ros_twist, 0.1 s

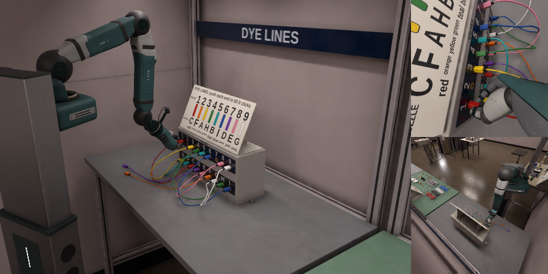R 526 -167 150, 92 14 -35, -21 -59 -78, 3, tips 16 36 124, 15 62 126, 6 45 63. Base. Camera -795 -1073 737, 81 47 -34, 50 -87 -1

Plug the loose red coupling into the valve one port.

twist: {linear: {x: -0.015, y: 0.004, z: -0.005}, angular: {x: 0.00, y: 0.00, z: 0.00}}
gripper: {position: 0.010}
thumb: {thumb_x: -0.001, thumb_y: -0.025, thumb_z: 0.000}
index: {index_x: 0.004, index_y: 0.011, index_z: -0.004}
middle: {middle_x: 0.000, middle_y: 0.000, middle_z: 0.010}
cmd_vel: {linear: {x: 0.000, y: 0.000}, angular: {z: 0.00}}
